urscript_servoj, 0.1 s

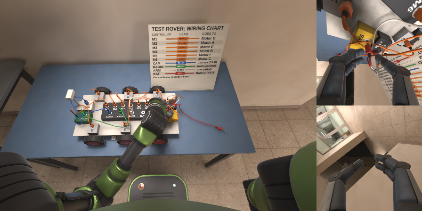R joints 89 15 118 -12 -34 -145, 108 -862 1209, 20 -87 -44, 39 49 -78, 26, tips 0 -22 146, 12 21 147, -12 21 147. L joints -42 -6 123 144 69 77, 468 -57 971, 38 -42 -82, 88 45 18, 25, tips 0 22 146, 12 -20 147, -12 -20 147. Torso joints 658. Base. Head -1 60. Camera 98 -4 1647, 50 -1 -87, -3 -100 0
servoj([1.5483, 0.2626, 2.0589, -0.2110, -0.5947, -2.5250]) # right
rq_move(202) # right
set_thumb([0.000, -0.022, 0.146]) # right
set_index([0.012, 0.021, 0.147]) # right
set_middle([-0.012, 0.021, 0.147]) # right
servoj([-0.7296, -0.1058, 2.1400, 2.5154, 1.2021, 1.3390]) # left
rq_move(205) # left
set_thumb([0.000, 0.022, 0.146]) # left
set_index([0.012, -0.020, 0.147]) # left
set_middle([-0.012, -0.020, 0.147]) # left
set_torso([0.658])
set_base([0.000, 0.000, 0.0000])
set_head([-0.0260, 1.0473])

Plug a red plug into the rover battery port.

servoj([-0.7337, -0.1045, 2.1374, 2.5061, 1.2089, 1.3488]) # left
rq_move(202) # left
set_middle([-0.012, -0.021, 0.147]) # left
set_base([0.000, 0.000, -0.0002])
